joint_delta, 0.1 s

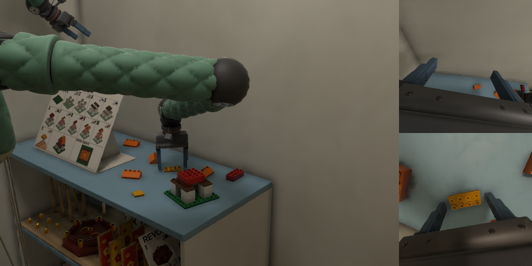R joints 83 46 -109 111 -104 69 15, 680 -191 21, 0 0 -100, -80 60 0, 82. L joints 152 -14 146 130 114 52 66, 705 380 439, 75 -18 -64, -8 -98 18, 110. Torso joints 693. Base. Camera -312 -1281 643, 68 66 -32, 69 -72 -1

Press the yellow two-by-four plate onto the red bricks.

R493499499495494495500500 L500500500500500500500500 B500500500
